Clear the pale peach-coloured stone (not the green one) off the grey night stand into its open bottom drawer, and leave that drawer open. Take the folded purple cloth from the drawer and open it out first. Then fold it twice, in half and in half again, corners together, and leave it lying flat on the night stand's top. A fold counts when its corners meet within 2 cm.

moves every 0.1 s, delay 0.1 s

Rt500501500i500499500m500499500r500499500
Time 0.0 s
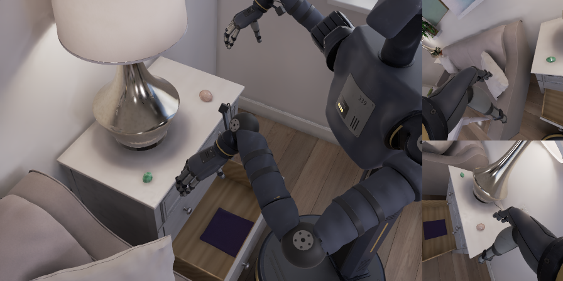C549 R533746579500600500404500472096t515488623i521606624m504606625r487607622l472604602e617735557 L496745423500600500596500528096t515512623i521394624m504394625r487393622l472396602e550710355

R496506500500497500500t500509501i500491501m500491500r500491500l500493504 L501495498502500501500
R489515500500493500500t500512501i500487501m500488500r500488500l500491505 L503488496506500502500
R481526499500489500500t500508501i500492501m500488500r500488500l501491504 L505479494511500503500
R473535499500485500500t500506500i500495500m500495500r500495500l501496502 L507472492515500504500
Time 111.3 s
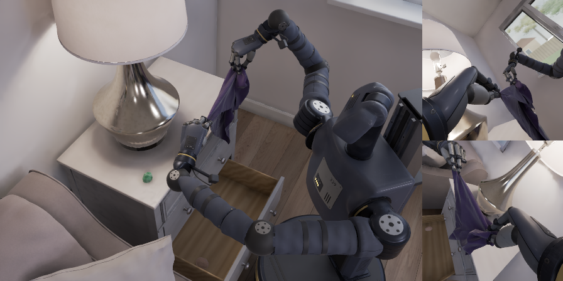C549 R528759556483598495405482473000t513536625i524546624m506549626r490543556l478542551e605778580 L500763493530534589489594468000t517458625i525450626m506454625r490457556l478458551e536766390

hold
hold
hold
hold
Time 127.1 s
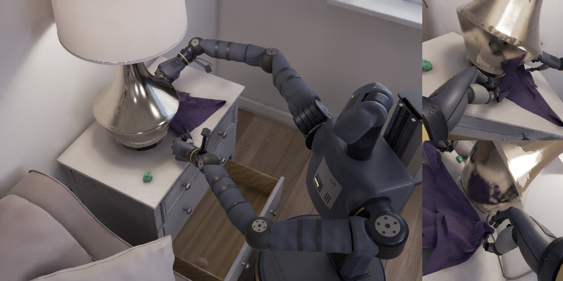C549 R453805582449585489448459425044t515517625i524576625m506576625r490541566l479539559e560767578 L480808516509549586599500489000t517457625i525449626m506454625r490457556l478458551e538780402

R510469507500503498500e510503503 Le500500499
R514468511499507496500
R516477513498511493500
R516485513497513492500
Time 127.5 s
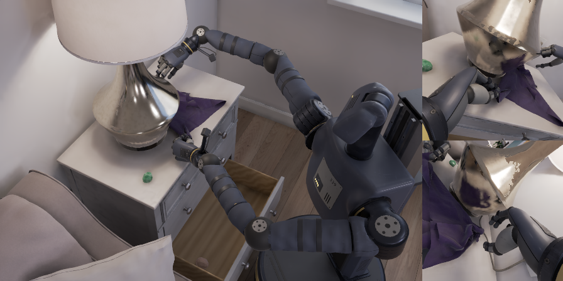C549 R458792586451587492441460430044t515517625i524576625m506576625r490541566l479539559e564769580 L480808516509549586599500489000t517457625i525449626m506454625r490457556l478458551e538780402

R515492513497514492500
R515494513497514492500
R515494513497514491500
R515495513498515491500
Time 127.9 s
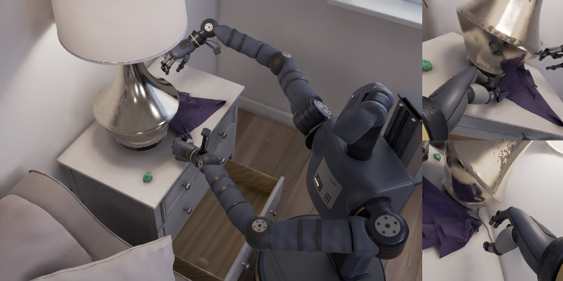C549 R465789592462592497423466446044t515517625i524576625m506576625r490541566l479539559e571772581 L480808516509549586599500489000t517457625i525449626m506454625r490457556l478458551e538780402

R514495512498514492500
R512495511498512494500
R509496508498508495500
R505498504499505496500
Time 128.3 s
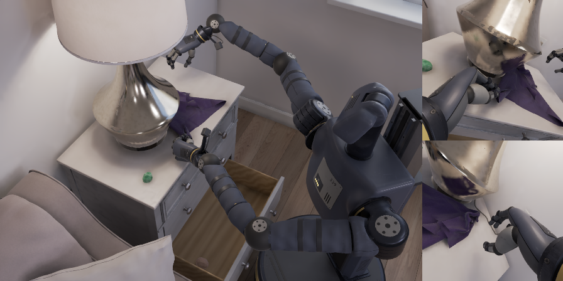C549 R472787598472596500410474464044t515517625i524576625m506576625r490541566l479539559e574774581 L480808516509549586599500489000t517457625i525449626m506454625r490457556l478458551e538780402

R502499501
hold
hold
R500500500
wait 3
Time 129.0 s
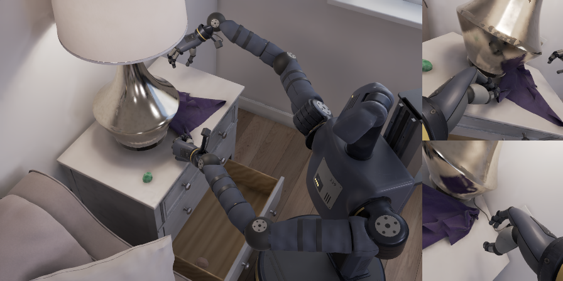C549 R473787598474597500409476467044t515517625i524576625m506576625r490541566l479539559e574773582 L480808516509549586599500489000t517457625i525449626m506454625r490457556l478458551e538780402

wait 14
R500499500
R500497500
R500495500501500501500
R500492500502500501500
R499489500503500500500
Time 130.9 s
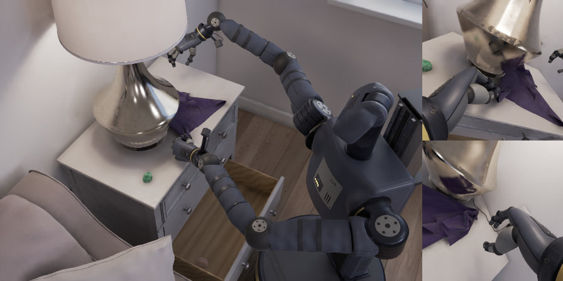C549 R472785599474596501409476467044t515517625i524576625m506576625r490541566l479539559e574773582 L480808516509549586599500489000t517457625i525449626m506454625r490457556l478458551e538780402

R499487500503500500500
R499485499504499501500e498491501
R498483499504499501500e497491500
R497482497505499501500e495492500
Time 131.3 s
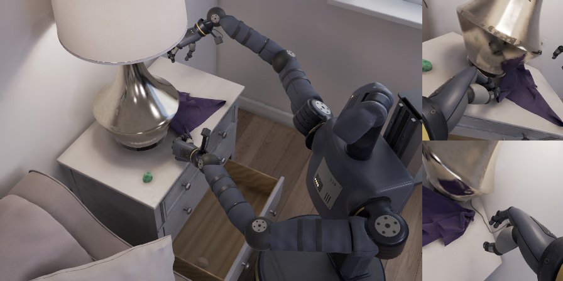C549 R472779599473596506409477464044t515517625i524576625m506576625r490541566l479539559e573771582 L480808516509549586599500489000t517457625i525449626m506454625r490457556l478458551e538780402

R495479496505499502500e495491500
R495479495505498501500e494490500
R494479493505498501500e492491499
R493479491505498501500e491491498 Le500501500
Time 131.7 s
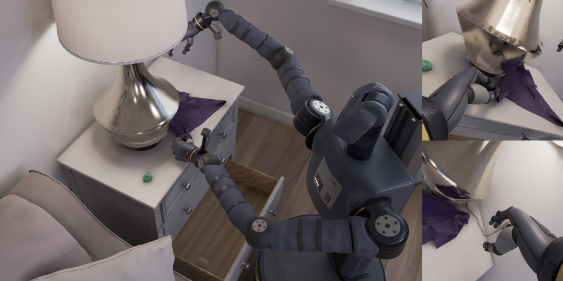C549 R470770597471595513411478461044t515517625i524576625m506576625r490541566l479539559e571767581 L480808516509549586599500489000t517457625i525449626m506454625r490457556l478458551e538780402

R492479489505497502500e489492498
R491481487505497501500e488494497
R491481486504497501500e487494496
R491484485503496501500
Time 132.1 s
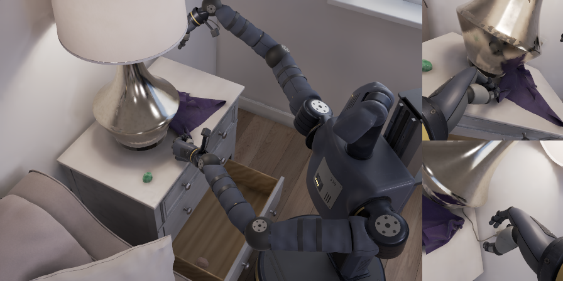C549 R466762593468593518413479455044t515517625i524576625m506576625r490541566l479539559e566763580 L480808516509549586599500489000t517457625i525449626m506454625r490457556l478458551e538780402

R490487484503496502500
R490490485503497502500
R490493485501497501500e488499496
R491496485500497500500e489500496
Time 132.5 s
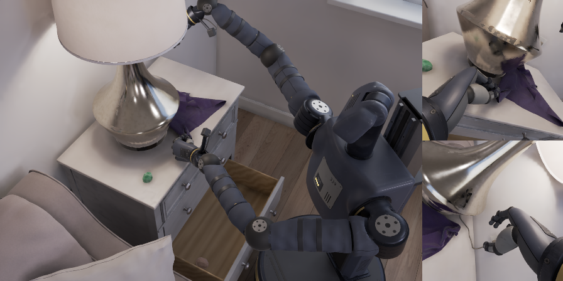C549 R461756586465592520416479450044t515517625i524576625m506576625r490541566l479539559e561761579 L480808516509549586599500489000t517457625i525449626m506454625r490457556l478458551e538780402

R492499487500497500500e492500497
R493502489499497500500e495500499
R495505492498498500500e498501500
R496509495497499500500e501502501
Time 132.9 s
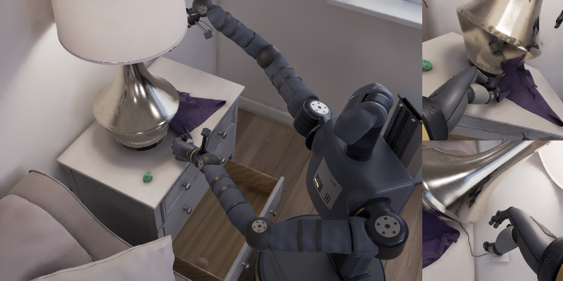C549 R458757580465592518418479446044t515517625i524576625m506576625r490541566l479539559e557761577 L480808516509549586599500489000t517457625i525449626m506454625r490457556l478458551e538781402

R497511497497499500500e503503502
R500513500496500499500e506502503
R502515503496501499500e508501503
R503517506496501499500e511501504
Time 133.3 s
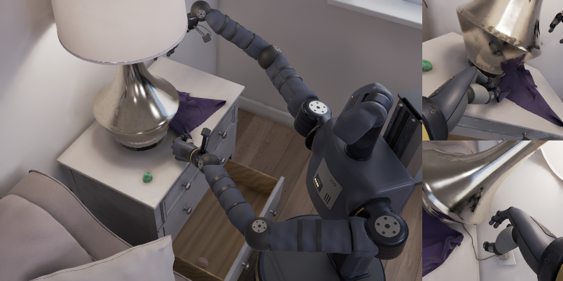C549 R457762580465593513418477447044t515517625i524576625m506576625r490541566l479539559e558762578 L480808516509549586599500489000t517457625i525449626m506454625r490457556l478458551e538780402

R505519509495502498500e512500504
R507519511495502498500
R509519513496503498500
R510519514496504498500
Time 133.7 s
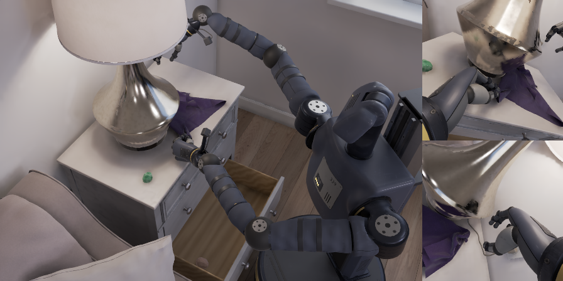C549 R459770584468594507416475451044t515517625i524576625m506576625r490541566l479539559e563762579 L480808516509549586599500489000t517457625i525449626m506454625r490457556l478458551e538780402

R511518514496504498500
R512517515496504499500
R512516515496504499500
R513515514497504498500
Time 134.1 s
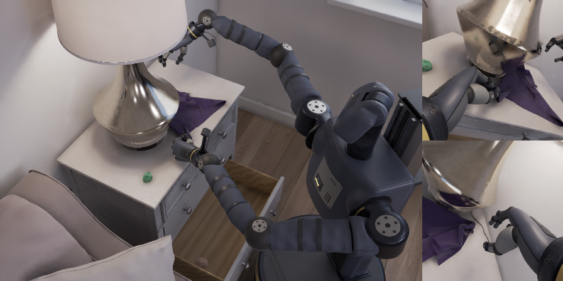C549 R464779590471596503413475458044t515517625i524576625m506576625r490541566l479539559e570763581 L480808516509549586599500489000t517457625i525449626m506454625r490457556l478458551e538780402

R512513513498504498500
R511511512498503498500
R511510511498503499500
R509508509499502499500
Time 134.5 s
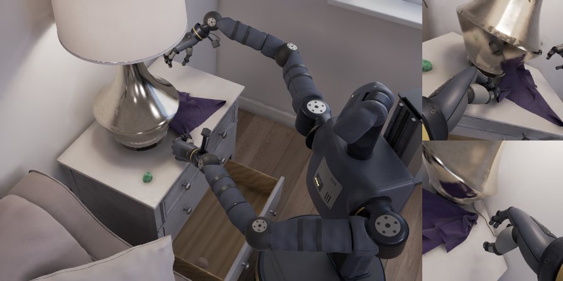C549 R470784596473596501410476464044t515517625i524576625m506576625r490541566l479539559e575763582 L480808516509549586599500489000t517457625i525449626m506454625r490457556l478458551e538780402

R507505506499502499500
R505504504
hold
hold
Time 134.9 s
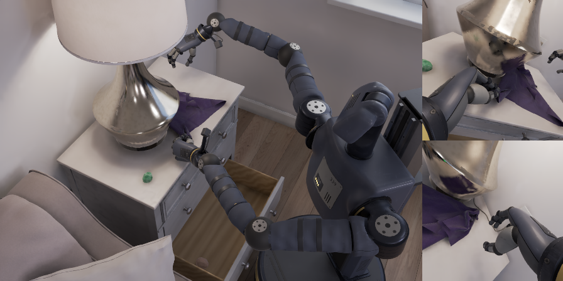C549 R473787598474597501409476467044t515517625i524576625m506576625r490541566l479539559e578764582 L480808516509549586599500489000t517457625i525449626m506454625r490457556l478458551e538780402

hold
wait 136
R507503493499503503500
R515507485497506506500
R524510477496508509500
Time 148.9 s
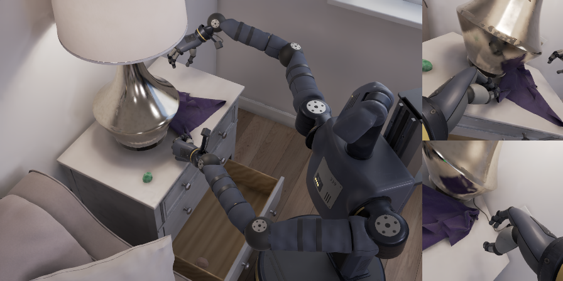C549 R473788597473596501409474469044t515517625i524576625m506576625r490541566l479539559e581764583 L480808516509549586599500489000t517457625i525449626m506454625r490457556l478458551e538780402

R529513471496509511500
R531515467495510511500
R530515467494510511500
R523512474495508509500
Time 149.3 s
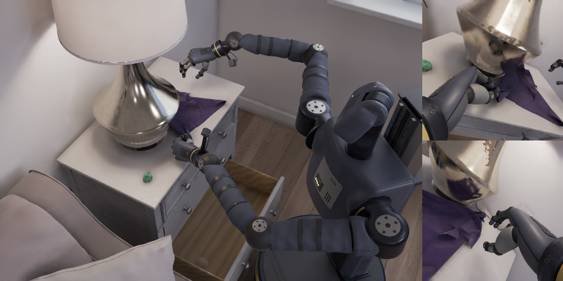C549 R485793586459591500410459484044t515517625i524576625m506576625r490541566l479539559e604764581 L480808516509549586599500489000t517457625i525449626m506454625r490457556l478458551e538780402

R516509482497505507500
R512509486498504505500e515488494
R512509486498504504500e515491494
R513512486498504505500e516513494
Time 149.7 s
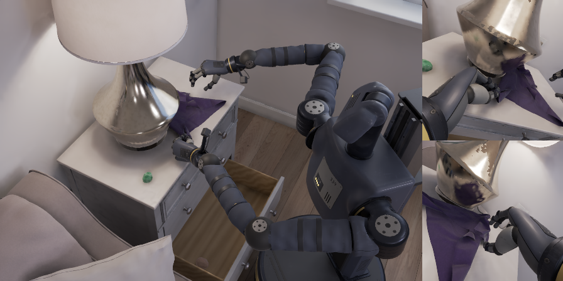C549 R493798577448586500415448495044t515517625i524576625m506576625r490541566l479539559e617759577 L480808516509549586599500489000t517457625i525449626m506454625r490457556l478458551e538780402

R511520487498504504500
R507525490498503503500
R503524495 L500500500
R501516498
